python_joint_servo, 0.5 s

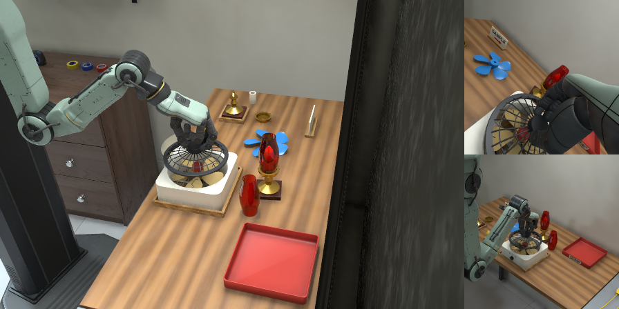R joints -18 -1 129 4 -91 -5, 495 167 159, 1 0 -100, 91 41 1, 28, tips 20 33 148, 31 79 150, 7 81 150, -14 50 68. Torso joints 680. Base. Camera 1110 -681 897, -41 69 -60, 88 48 -4
arm.servo_j([-0.308, -0.014, 2.249, 0.071, -1.586, -0.091])
arm.gripper.move(0.028)
arm.move_thumb(0.020, 0.033, 0.148)
arm.move_index(0.031, 0.079, 0.150)
arm.move_middle(0.007, 0.081, 0.150)
arm.move_ring(-0.014, 0.050, 0.068)
torso.move(0.680)
base.move(0.000, 0.000, 0.000)

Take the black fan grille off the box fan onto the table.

arm.servo_j([-0.307, -0.005, 2.256, 0.071, -1.605, -0.091])
arm.gripper.move(0.013)
arm.move_thumb(0.025, 0.075, 0.131)
arm.move_index(0.028, 0.057, 0.142)
arm.move_middle(0.007, 0.058, 0.141)
arm.move_ring(-0.014, 0.051, 0.068)
